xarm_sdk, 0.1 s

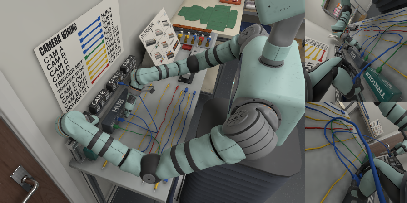R 508 20 44, 28 1 -96, -4 100 0, 6, tips 15 26 90, 15 51 91, 6 38 53. L 558 227 142, 22 0 -97, 3 100 1, 2, tips 14 -28 91, 15 -48 91, 6 -37 53. Base. Camera 160 606 829, 24 -65 -72, -94 -35 0
right.set_servo_cartesian([508.1, 20.0, 43.5, -179.9, 16.0, -177.9])
right.set_gripper_position(65)
right.move_thumb(14.5, 25.6, 90.1)
right.move_index(15.0, 51.0, 91.3)
right.move_middle(5.5, 37.8, 52.8)
left.set_servo_cartesian([558.0, 226.8, 141.8, 179.6, 13.0, 178.0])
left.set_gripper_position(21)
left.move_thumb(14.1, -28.2, 90.8)
left.move_index(15.3, -48.2, 91.3)
left.move_middle(5.6, -37.4, 52.6)
base.move(0.0, 0.0, 0.0)

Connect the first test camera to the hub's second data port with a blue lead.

right.set_servo_cartesian([508.2, 20.1, 43.2, -179.8, 16.0, -177.9])
right.set_gripper_position(0)
right.move_thumb(14.5, 31.8, 87.3)
right.move_index(16.1, 44.6, 87.6)
right.move_middle(5.5, 37.8, 52.7)
left.set_servo_cartesian([558.1, 227.0, 141.7, 179.5, 13.0, 178.1])
left.set_gripper_position(0)
left.move_thumb(16.0, -35.3, 86.8)
left.move_index(16.3, -42.2, 87.8)
left.move_middle(5.6, -38.4, 52.6)
base.move(-0.1, 0.0, 0.0)
